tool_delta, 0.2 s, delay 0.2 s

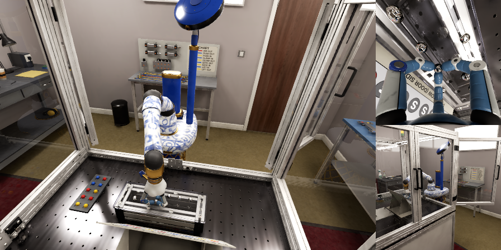R -103 744 538, 0 100 0, 94 0 33, 14, tips 0 -17 132, 14 8 132, -10 6 131. Base. Camera 1682, 3 52 85, 100 -5 0

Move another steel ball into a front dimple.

R501500493500500500486t500503499i496498498m504498498 B500500500
